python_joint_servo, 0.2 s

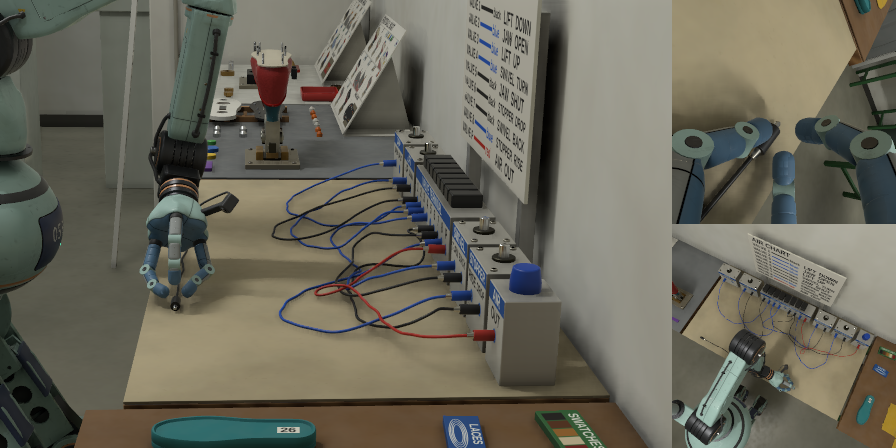R joints 5 49 135 76 -57 74, 277 -236 813, 2 -83 -56, -86 -30 42, 22, tips 0 -19 147, 16 9 147, -17 9 147. Torso joints 280. Base. Camera 401 -1763 1344, 7 96 -28, 100 -6 2
arm.servo_j([0.088, 0.855, 2.364, 1.323, -1.003, 1.294])
arm.gripper.move(0.022)
arm.move_thumb(0.000, -0.019, 0.147)
arm.move_index(0.016, 0.009, 0.147)
arm.move_middle(-0.017, 0.009, 0.147)
torso.move(0.280)
base.move(0.000, 0.000, 0.000)

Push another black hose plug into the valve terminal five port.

arm.servo_j([0.094, 0.872, 2.356, 1.305, -1.006, 1.302])
arm.move_middle(-0.016, 0.009, 0.146)
